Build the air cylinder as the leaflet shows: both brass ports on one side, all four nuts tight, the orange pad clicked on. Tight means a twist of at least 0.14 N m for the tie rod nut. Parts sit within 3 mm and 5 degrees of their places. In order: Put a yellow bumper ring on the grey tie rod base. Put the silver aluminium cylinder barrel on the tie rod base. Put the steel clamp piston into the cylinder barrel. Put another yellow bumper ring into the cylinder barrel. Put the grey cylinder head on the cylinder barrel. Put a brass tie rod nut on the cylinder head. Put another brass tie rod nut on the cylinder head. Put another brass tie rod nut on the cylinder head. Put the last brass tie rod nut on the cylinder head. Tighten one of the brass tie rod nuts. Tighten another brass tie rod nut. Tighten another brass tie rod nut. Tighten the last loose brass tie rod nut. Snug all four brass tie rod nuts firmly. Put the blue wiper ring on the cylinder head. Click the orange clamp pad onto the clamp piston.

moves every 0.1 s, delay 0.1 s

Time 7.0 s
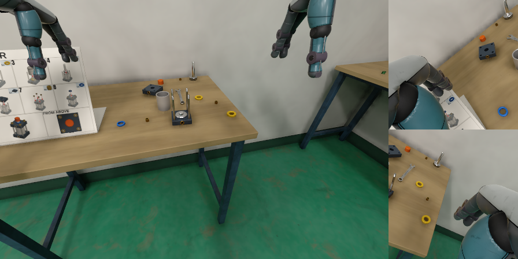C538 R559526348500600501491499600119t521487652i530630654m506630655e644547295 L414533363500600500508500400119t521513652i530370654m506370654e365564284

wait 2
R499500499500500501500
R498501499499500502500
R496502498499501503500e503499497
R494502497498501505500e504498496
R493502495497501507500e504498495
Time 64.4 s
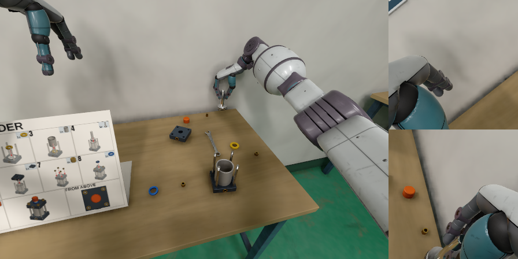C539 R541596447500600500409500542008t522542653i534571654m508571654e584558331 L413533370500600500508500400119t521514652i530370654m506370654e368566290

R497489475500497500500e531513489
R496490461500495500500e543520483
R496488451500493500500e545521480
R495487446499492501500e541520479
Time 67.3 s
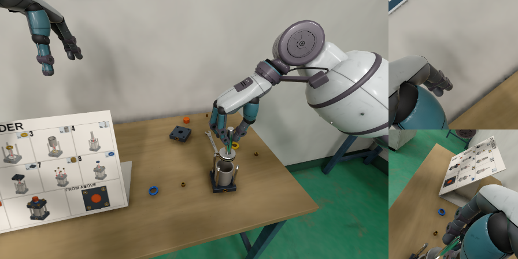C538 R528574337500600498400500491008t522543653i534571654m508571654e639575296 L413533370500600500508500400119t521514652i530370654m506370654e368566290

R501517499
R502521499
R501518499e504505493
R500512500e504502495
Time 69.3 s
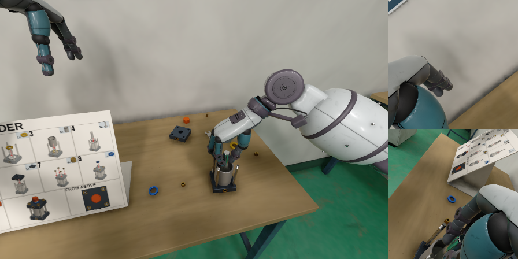C538 R528598337499600498400499491008t521543653i534571654m508571654e642584288 L413533370500600500508500400119t521514652i530370654m506370654e368566290

R500504500
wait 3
Rt500511497i498494498m500494498
R500500500t500501500i500499500m500499500
Rt500499500i500501500m500501500
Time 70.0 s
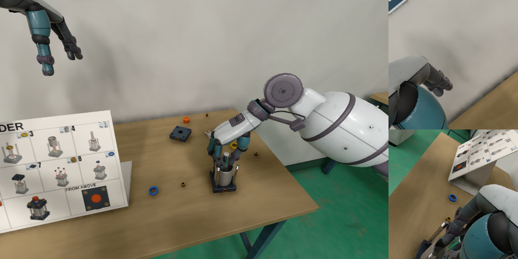C538 R528599338499600498400499491008t521542653i534571654m508571654e642585288 L413533370500600500508500400119t521514652i530370654m506370654e368566290

R500500500
Rt500500499i500501500m500501500
Rt500500499i500501500m500501500
Rt500496500i500505500m500506500
Rt500491500i500511499m500512499
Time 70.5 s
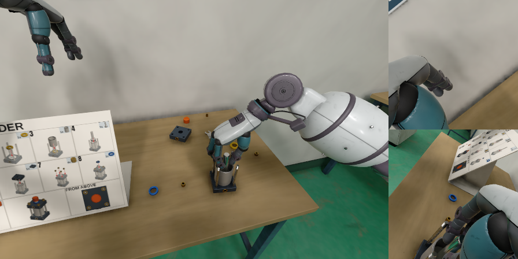C538 R528599337499600498400499491013t521540652i534573655m508573654e642585288 L413533370500600500508500400119t521514652i530370654m506370654e368566290

Ri499511500m501511500
Rt500496500i499506500m501505500
R500499500
R500492500
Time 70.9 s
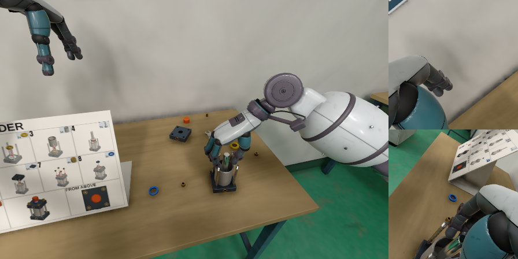C538 R528599337499600498400499491032t521532653i533584654m509584654e642585288 L413533370500600500508500400119t521514652i530370654m506370654e368566290

R500484500
R500474500
R500470500
R500474500
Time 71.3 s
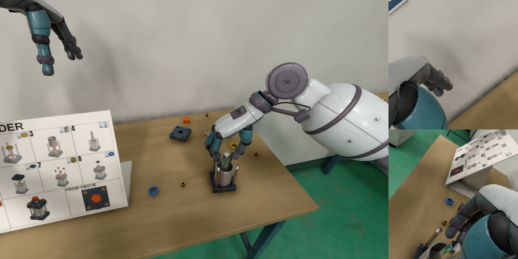C538 R528591337499600498400499491031t521532653i533583654m509583654e642583289 L413533370500600500508500400119t521514652i530370654m506370654e368566290

R500483500
R500492500
hold
hold
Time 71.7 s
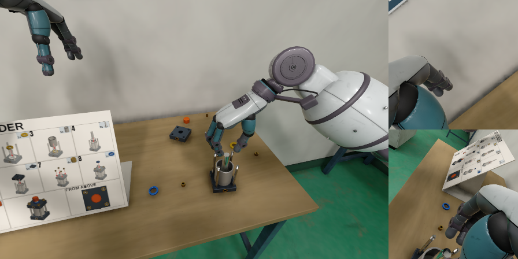C538 R528585337499600498400499491031t521532653i533583654m509583654e641580292 L413533370500600500508500400119t521514652i530370654m506370654e368566290

hold
Rt500499501i500502501m500499500
Rt500490503i499514503m499491495
Rt500477503i495528503m498478474
Rt500464500i491537499m499475455
Rt500465497i493527497m500485452
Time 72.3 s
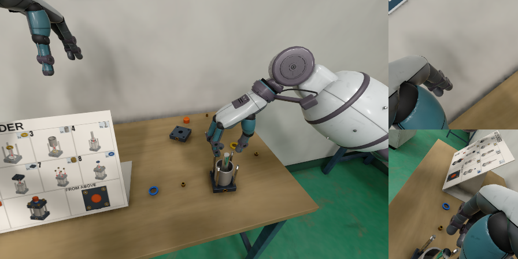C538 R528585337499600498400499491043t521522656i532599658m508571645e640580292 L413533370500600500508500400119t521514652i530370654m506370654e368566290

Rt500477496i493517495m501494467
Rm501499486
Rm501498494
hold
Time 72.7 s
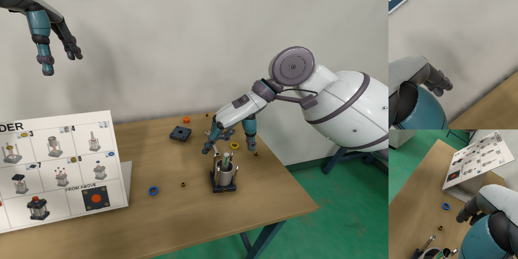C538 R528585337499600498400499491084t521487652i522628653m508555595e640580292 L413533370500600500508500400119t521514652i530370654m506370654e368566290

hold
hold
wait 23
R500495500e501495502
R500491501t500506501i499492502e499493504
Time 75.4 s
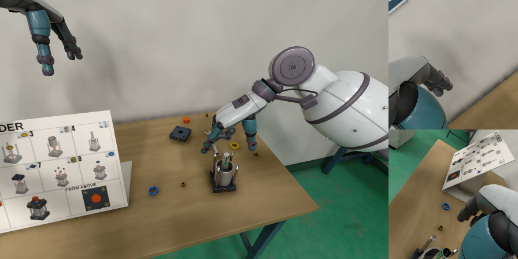C538 R528585337499600498400499491085t521487652i522629653m509554593e640580292 L413533370500600500508500400119t521514652i530370654m506370654e368566290

R502493506500502500500t500509501i499488502e500495502
R505501513500504500500t500511501i500487501
R510512523500507500500t500511500i500489500
R513519532500510500500t500511500i500490500
